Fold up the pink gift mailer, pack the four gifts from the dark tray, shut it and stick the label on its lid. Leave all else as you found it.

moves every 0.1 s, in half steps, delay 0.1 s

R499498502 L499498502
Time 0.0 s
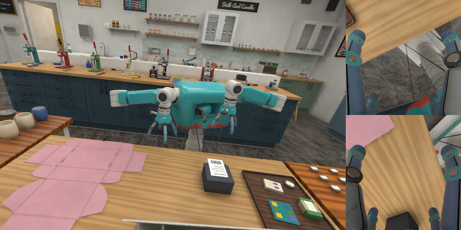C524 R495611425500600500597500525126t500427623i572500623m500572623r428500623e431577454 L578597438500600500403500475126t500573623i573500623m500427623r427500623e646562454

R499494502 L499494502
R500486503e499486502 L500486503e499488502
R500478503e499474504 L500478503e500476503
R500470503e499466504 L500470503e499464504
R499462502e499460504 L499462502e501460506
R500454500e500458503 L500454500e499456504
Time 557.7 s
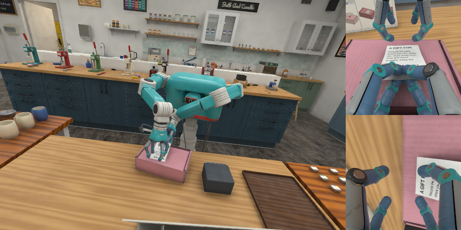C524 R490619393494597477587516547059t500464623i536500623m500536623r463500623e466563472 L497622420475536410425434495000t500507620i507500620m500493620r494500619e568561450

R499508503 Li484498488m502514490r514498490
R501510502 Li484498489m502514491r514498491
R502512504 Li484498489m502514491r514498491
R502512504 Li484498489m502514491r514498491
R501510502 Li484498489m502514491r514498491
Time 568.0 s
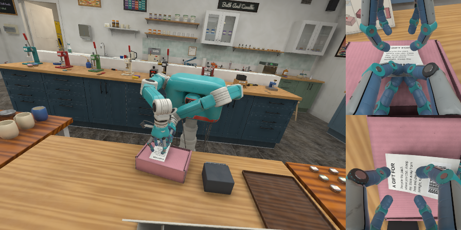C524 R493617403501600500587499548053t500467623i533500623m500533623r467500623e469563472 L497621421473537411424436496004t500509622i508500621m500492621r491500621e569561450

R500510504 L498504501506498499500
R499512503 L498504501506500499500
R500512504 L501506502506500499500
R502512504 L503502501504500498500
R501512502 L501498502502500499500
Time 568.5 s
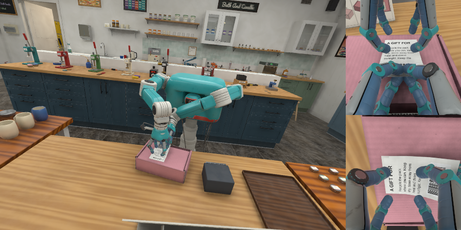C524 R493621404501600500588499548053t500467623i533500623m500533623r467500623e467565472 L496624421474543413423437492004t500509622i508500621m500492621r492500621e569561449

R503510501
R501508502
R501506502
R499506503
R501508502 Li497500499
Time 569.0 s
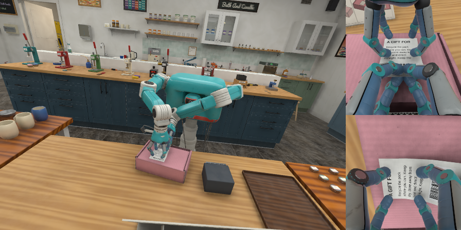C524 R493624403501600500588499548053t500467623i533500623m500533623r467500623e468567472 L496624421474543414423437492004t500509622i508500621m500492621r492500621e569561449

R500508500
R500506500 Lm499502499
R501504502 Lt500498499i496500498m499503498r503500499
R501504502 Lt500497498i495500497m499504497r504500498
R501506502 Li494500497m499506497r505500498
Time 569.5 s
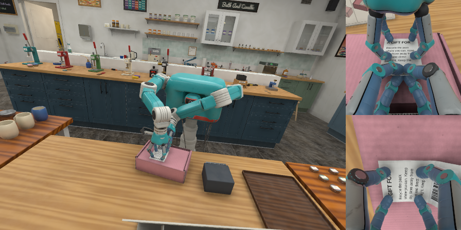C524 R493626403501600500587499548053t500467623i533500623m500533623r467500623e468568472 L496624421474543414423437492004t500509622i508500621m500491621r491500621e569562449

R501508502 Lt500497498m499506497
R503508501 Lm499506497
Lm499506497
Lr505500497
Li494500496m499506496
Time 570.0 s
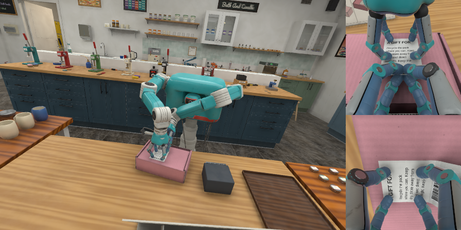C524 R493626403501600500587499548053t500467623i533500623m500533623r467500623e468568472 L497624421474544414423437492004t500508621i508500621m500491621r492500621e569562449

Lm499506496
Rm500499500
Rr499500501 L501494502
R501508502t500501500 L503492501t500498499i495500497m499505498r504500498
L504490498t500499500i498500499m500502499r502500499
L505490498t500501500i501500500m500499500r499500500
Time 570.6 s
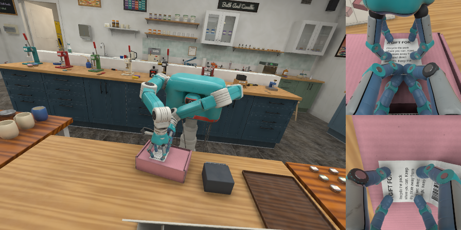C524 R493626403501600500587499548053t500467623i533500623m500533623r467500623e468568472 L497624421474544414423437492004t500509622i508500621m500491621r492500621e570561449

Lt500502500i502500500m500498500r498500500
L504492500
R501508502 L505494502
L506494504
Rt500499500r498500501 L505496506
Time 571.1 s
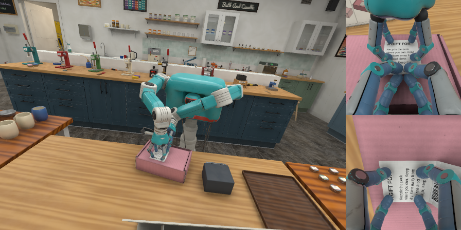C524 R493627403501600499588500548052t500467623i533500623m500533623r468500623e468568472 L497623421474543414423437492008t500511622i510500621m500489621r490500621e570561449

Rm500501500 L504496509
Rt500499501 L501498508t500502501i502500501m500498501r498500501
L503498507t500503501i503500501m500497501r497500501
L503498507i503500502m500497502r497500502
L501498506i503500501r497500501
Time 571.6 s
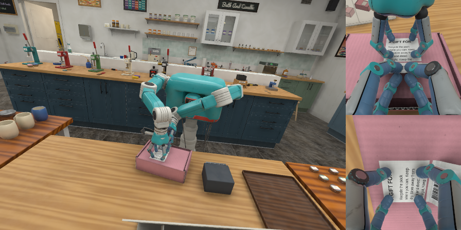C524 R493627403500600499588500548052t500468623i533500623m500533623r468500623e468568472 L498623423474543414423437492013t500513623i512500622m500487622r488500622e570561449

Rr497500502 Lt500501501i502500501r498500501
Lm500499500
hold
Rt500498500r496500501
hold
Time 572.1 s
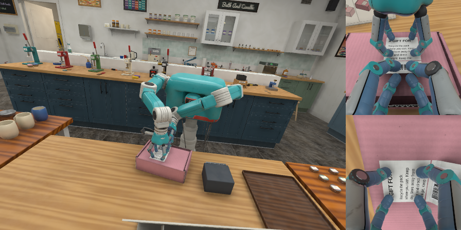C524 R493626403501600499588500548053t500468623i533500623m500533623r468500623e468568472 L498623423474543414423437492015t500514624i514500623m500486623r486500623e570561449

hold
hold
Rt500498501r495500501
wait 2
L502498505
L503498512
Rt500497501r494500502 L504496514
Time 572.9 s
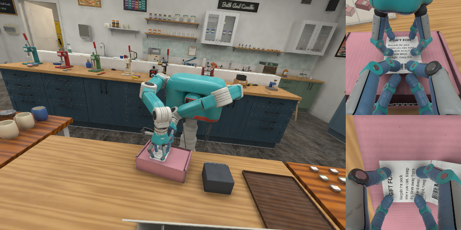C524 R493627403500600499588500548053t500467623i533500623m500533623r468500623e468568472 L498623424474543414423437492015t500514624i514500623m500485623r486500623e570561449

L505496515t500501499i502500500m500499500r499500500
L507492521
L508486527t500502500i502500500m500498500r498500500e495486504
L508482527e494482507
L507482530t500505500i504500500m500495500r495500500
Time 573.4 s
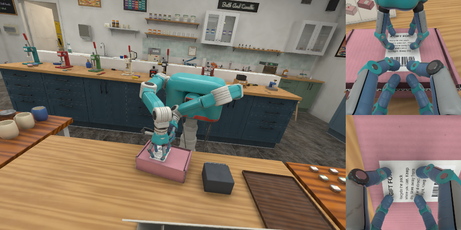C524 R493627403501600499588500548053t500467623i533500623m500533623r468500623e468567472 L500621430474543414423437492018t500516623i516500623m500484623r484500623e569558450

Rr493500501 L510476533t500509500i509500500m500491500r491500500
L512468536t500504500i504500500m500496500r496500500
L512466536t500509500i510500500m500490500r490500500
Rt500496501 L509468535t500511500i512500500m500489500r488500500
L505480522
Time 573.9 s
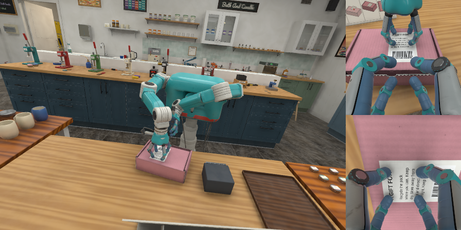C524 R493627403500600499588500548053t500467623i533500623m500533623r467500623e468568472 L503614440474543414423437492041t500527623i526500623m500473623r474500623e568553451

hold
Rr494500502 Lm500497500
hold
hold
R501508506
R502508510
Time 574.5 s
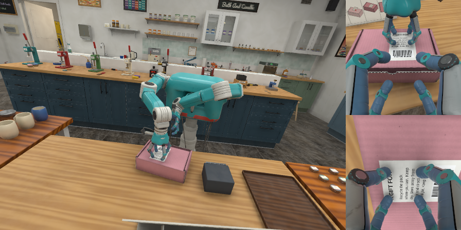C524 R493626403501600499588500548054t500467623i533500623m500533623r466500623e467567472 L503613441474543414423437492053t500533623i533500623m500467623r467500623e568553451

R504508514
R505508517r496500501
R505508517t500499500r498500501 L501496502
R505510517t500501500r500500501
R505510517t500505499i496500499m500496499r505500499
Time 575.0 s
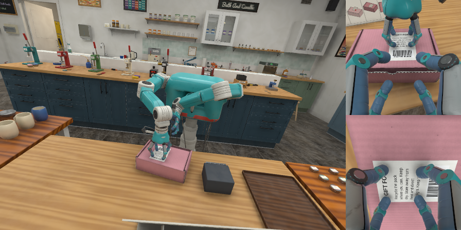C524 R494626406501600498588500548057t500463624i533500623m500533623r461500624e463567473 L503613441474543414423437492053t500533623i533500623m500467623r467500623e568553451

R505510515t500509497i490500497m500490497r513500497
R505508511t500509497i489500497m500489497r515500496
Rt500508498
R501504506t500503500i499500500m500499500r505500500
Rt500495503i510500503m500509503r494500503
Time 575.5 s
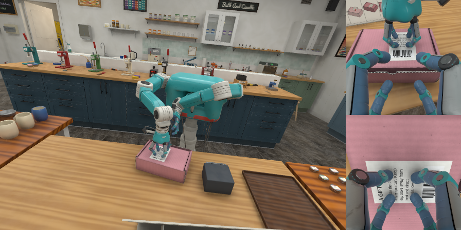C524 R494627407500600499587500548037t500472621i523500621m500523620r474500620e462567473 L503613441474543414423437492053t500533623i533500623m500467623r467500623e568553451

Rt500493503m500510503
Rt500492503i508500502r493500502
R501506508t500492502i505500501r493500502
R501506513
R500508515t500493501i503500500r494500501
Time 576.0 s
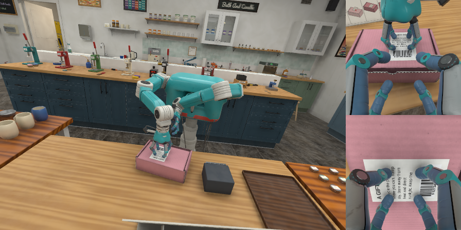C524 R495627409500600499587500549052t500467623i533500623m500533623r468500623e461566473 L503613441474543414423437492053t500533623i533500623m500467623r467500623e568553451

R501508517i501500500
R504508518
R504508518i499500500
R504508518t500501500r501500500
R504508518t500502500
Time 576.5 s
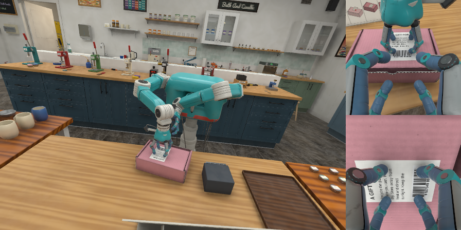C524 R495627412500600498587501548058t500461624i533500623m500533623r463500623e458566474 L503613441474543414423437492053t500533623i533500623m500467623r467500623e568553451

R504508518t500504500r503500500
R504508520t500505500r503500500
R506508519t500506500r504500500
R505508517t500506500
R505508517r503500500
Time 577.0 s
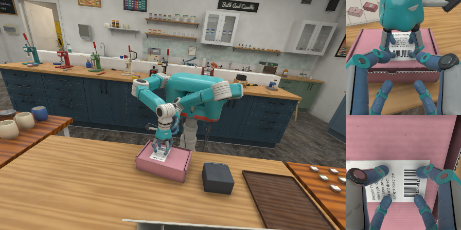C524 R496627415500600498587501548055t500464624i533500623m500533623r466500623e455565475 L503613441474543414423437492053t500533623i533500623m500467623r467500623e568553451

R504506520t500505499r503500500
Rt500505499
R501506508
hold
hold
R501496502500500500500t500499500i501500500m500501500r501500500 L513490501502502499500t500504500i504500500m500496500r496500500
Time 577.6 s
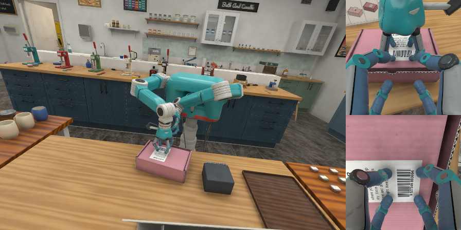C524 R497627417501600499588500548050t500470623i533500623m500533623r467500623e454565476 L503613441474543414423437492053t500533623i533500623m500467623r467500623e568553451

R499486498t500498500i502500500m500502500r500500501 L529482500504504498500m500495500
R498476495496500502500t500497500r499500500 L535478500505504498500t500507500i507500500m500492500r493500500
R498472490495500502500t500495500i503500500m500503500r496500500 L536480502505504498500t500504500i504500500m500496500r496500500
R493480475491500504500t500495500m500503500 L536482502505504498500t500508500i508500500m500492500r492500500
R489488457485500505500t500496500i503500500m500503500r496500500 L538482501505504498500t500504500i504500500m500496500r496500500
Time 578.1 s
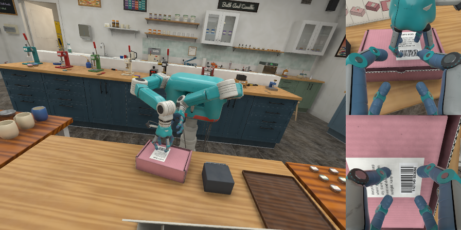C524 R496623415499600496588503548056t500465623i535500623m500535623r465500623e455563475 L511609441472547417421439492066t500540623i539500623m500461623r461500623e577547447

R487492451483500505500t500496500i504500500m500504500r496500500 L537482499505506498500t500508500i509500500m500491500r491500500
R483490453483500505500t500496500i504500500m500504500r496500500 L537482499505506498500t500503500i504500500m500496500r496500500
R483490453482500504500t500496500i504500500m500505500r495500500 L538482501504504500500t500508500i509500500m500491500r491500500
R487490451480500504500t500496500i504500500r496500500 L536482502504504500500t500503500i504500500m500496500r496500500e539478494
R486492449481500506500t500496500i505500500m500505500r495500500 L535482500505504498500t500509500i509500500m500491500r490500500
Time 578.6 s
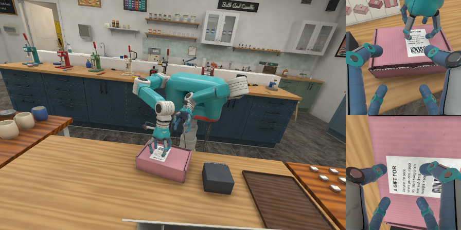C524 R492621401495598480587514547068t500459623i540500623m500541623r460500623e459563474 L521605441468552420420440493085t500549623i549500623m500451623r451500623e588542444

R486494454483500505500m500503500 L535482500505504498500t500503500i503500500m500497500r496500500
R491498469488500503500 L536482502505504498500t500510500i510500500m500490500r490500500
R494508487i501500500 L536482502505506498500t500502500i503500500m500497500r498500500
R498514495 L536480502505506498500t500510500i510500500m500490500r490500500
R499514494 L536480502505504498500t500502500i502500500m500498500r498500500
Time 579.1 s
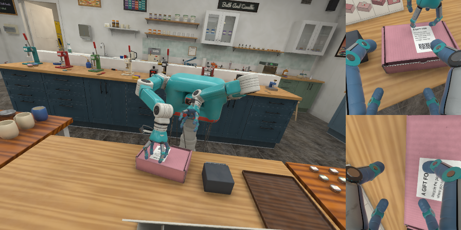C524 R489622392492595470587521545074t500456623i544500623m500544623r456500623e463565473 L530601441466556425419442494102t500558623i558500623m500442623r442500623e601537442

R498512496 L535482500505504498500t500510500i509500500m500491500r491500500
R498508501 L534482498505504498500t500502500i502500500m500498500r498500500
R501508502 L537482499504504498500t500509500i510500500m500490500r490500500e550482504
R501510502m500501500 L533484501504504498500t500507500i508500500m500492500r492500500e546482506
R504510509 L520490500504504498500e530490504
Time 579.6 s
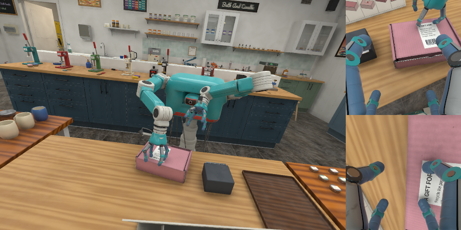C524 R489624391492595470587521545074t500456623i544500623m500544623r456500623e464566473 L540597440464560429417444495124t500569624i568500624m500431624r431500624e615532442

R505510517
R508510523i503500501
R507508525m500504501
R506508524i506500501
R505508522i508500501m500506501
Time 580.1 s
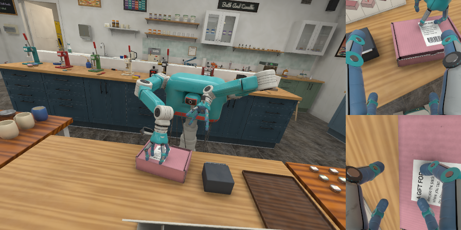C524 R491624395492595470587521545071t500456623i540500623m500541623r456500623e459565474 L541596440463562430417444495126t500573624i573500623m500427624r427500624e616532443

R506508524i509500501m500507501
R506508524
R506508524i510500501m500508501
R508508523i510500501m500508501
R508508523i511500501m500509500
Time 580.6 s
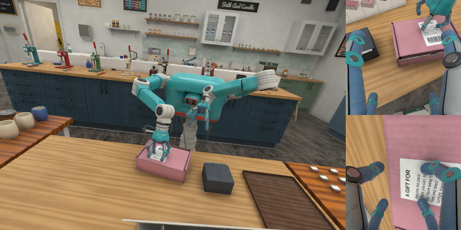C524 R492624399492595470587521545072t500456623i541500623m500542623r456500623e455564475 L541596440463562430417444495126t500573624i573500623m500427624r427500624e616532443

R506510524
R506510524i511500501m500508500
R506510524
R507508525i511500501
R505510526m500505501
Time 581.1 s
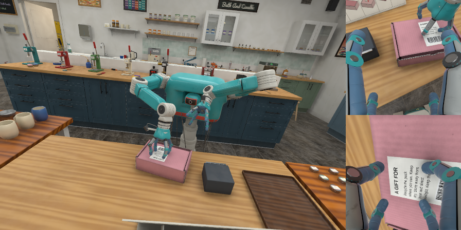C524 R493624404492595470587521545077t500456623i543500623m500546623r456500623e452563476 L541596440463562430417444495126t500573624i573500623m500427624r427500624e616532443

R504510524i511500500
R504510524m500503501
R506510524
R506510524
R505510526m500503500
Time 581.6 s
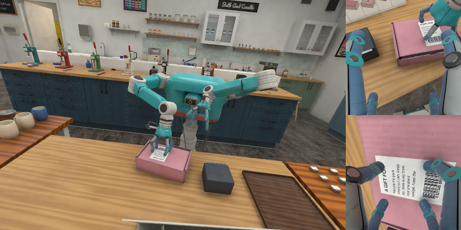C524 R495624409492595470587521545076t500456623i546500623m500546623r456500623e450562478 L541596440463562430417444495126t500573624i573500623m500427624r427500624e616532443

R503508527m500503500
R504508524i508500501
R503510523i507500501m500502500
R503510516
Rm500501500
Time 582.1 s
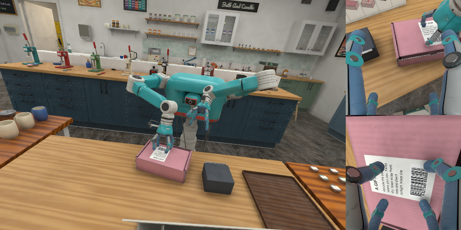C524 R496624414492595470587521545076t500456623i545500623m500546623r456500623e448561479 L541596440463562430417444495126t500573624i573500623m500427624r427500624e616532443

hold
hold
R502496505i507500501m500500501
R502482505
R500470504m500499500
R497462503t500494500i503500499m500504499r494500500
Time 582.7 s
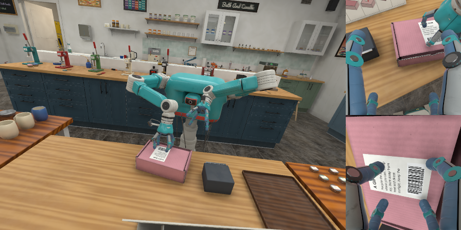C524 R496622415492595470587521545077t500456623i551500624m500546624r456500623e447559479 L541596440463562430417445495126t500573624i573500623m500427624r427500624e616532443

R491456510502500499500i500500499
R484450518504500498500t500495500i499500499
R478446521505500498500t500492500i504500500m500507500r492500500
R478446521506500499500t500496500i502500500m500504500r496500500
R480446520506500499500t500490500i510500500m500511500r489500500
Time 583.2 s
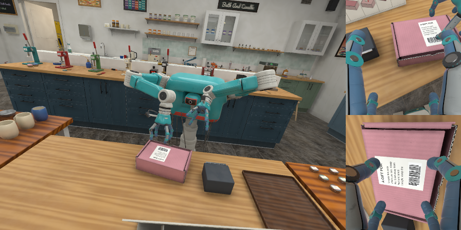C524 R492609419493596474587519546093t500446623i554500624m500553623r447500623e443553482 L541596440463562430417445495126t500573624i573500623m500427624r427500624e616532443

R480448520t500497500i503500500m500503500r497500500
R480448520504500498500t500490500i510500500m500510500r490500500
R479448518505500498500t500497500i502500500m500502500r498500500
R482450519506500499500t500491500i509500500m500509500r491500500
R486452517506500499500t500492501i511500500m500511500r488500500
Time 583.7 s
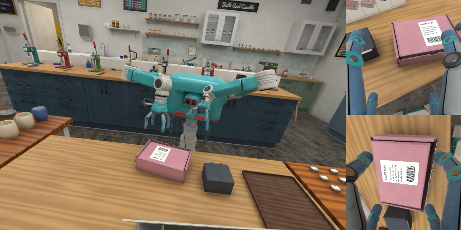C524 R486596424495597478587515547112t500437623i562500624m500562623r438500624e438546487 L541596440463562430417444495126t500573624i573500623m500427624r427500624e616532443

R490470513m500511500
R496488506t500494499r495500499
Rt500497499
hold
Rr499500500
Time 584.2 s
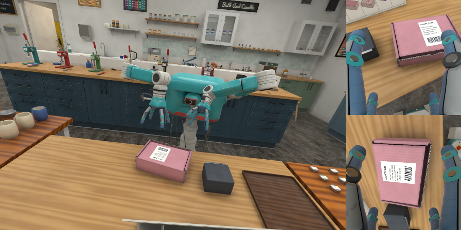C524 R485593425495598480587514547126t500427623i573500624m500573623r427500623e438545488 L541596440463562430417445495126t500573624i573500623m500427624r427500624e616532443

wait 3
Ri500500499
hold
hold
Ri501500500
hold
hold
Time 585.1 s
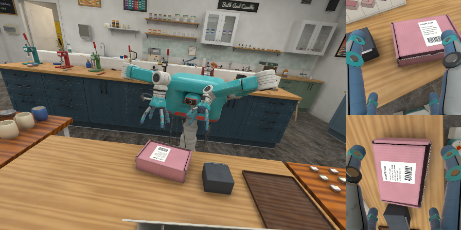C524 R485593425495598480587514547126t500427623i573500623m500573623r427500623e438545488 L541596440463562430417444495126t500573624i573500623m500427624r427500624e616532443

hold
hold
hold
hold
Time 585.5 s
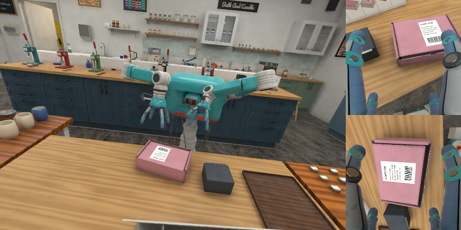C524 R485593425495598480587514547126t500427623i573500623m500573623r427500623e438545488 L541596440463562430417444495126t500573624i573500623m500427624r427500624e616532443

hold
hold
hold
hold
hold
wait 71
done
